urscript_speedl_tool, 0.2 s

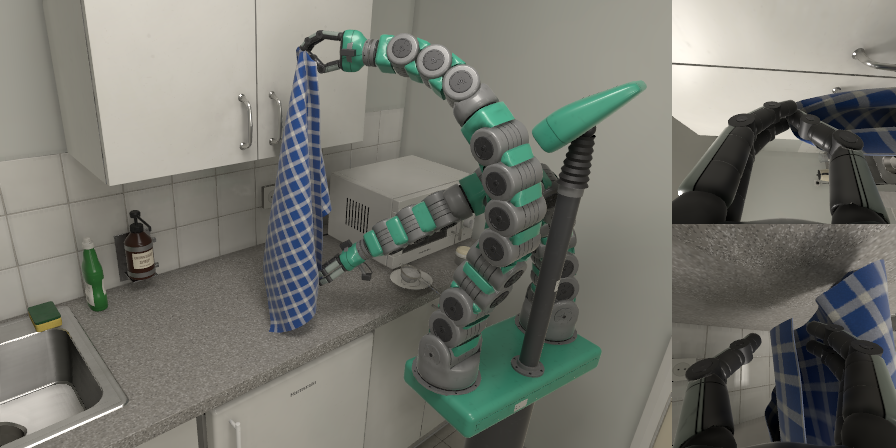R -9 723 1293, -75 62 22, -28 0 -96, 50, tips 0 -34 146, 12 33 147, -12 33 147. L -61 110 1282, -93 0 38, 0 100 1, 0, tips 0 13 144, 12 6 144, -12 0 146. Camera 870, 2 40 92, 100 -5 0

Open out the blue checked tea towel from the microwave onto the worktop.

speedl(in_tool([0.000, 0.000, 0.000, 0.00, 0.00, 0.00]), a=5) # right
rq_move(174) # right
set_thumb([0.000, 0.026, 0.000]) # right
set_index([0.000, -0.026, 0.000]) # right
set_middle([0.000, -0.026, 0.000]) # right
speedl(in_tool([0.000, 0.000, 0.000, 0.00, 0.00, 0.00]), a=5) # left
rq_move(255) # left
set_thumb([0.000, 0.000, 0.000]) # left
set_index([0.000, 0.000, 0.000]) # left
set_middle([0.000, 0.000, 0.000]) # left
